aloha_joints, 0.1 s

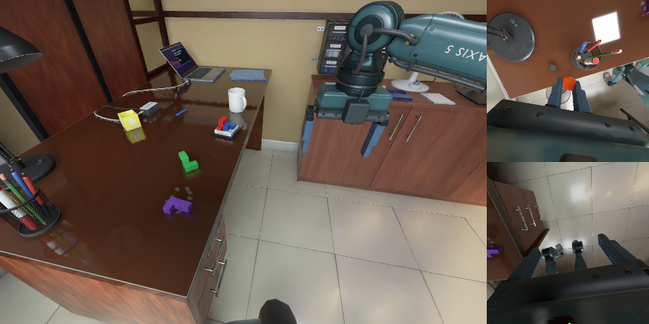R joints 107 30 -91 87 -75 98 -122, 490 -128 196, 0 0 -100, 0 -100 0, 110. L joints 97 96 -69 75 -85 107 -52, 321 634 210, 23 -14 -96, -55 -84 -1, 19. Torso joints 249. Base. Camera 115 12 439, 78 11 -62, 14 -99 0
[1.686, 1.683, -1.204, 1.317, -1.486, 1.867, -0.900, 0.17, 1.871, 0.528, -1.591, 1.520, -1.316, 1.715, -2.133, 1.00, 0.249, 0.000, 0.000, 0.000]

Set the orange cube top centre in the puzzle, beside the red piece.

[1.736, 1.795, -1.169, 1.547, -1.412, 1.938, -0.739, 0.00, 1.876, 0.527, -1.588, 1.517, -1.313, 1.719, -2.134, 1.00, 0.247, 0.000, 0.000, 0.000]
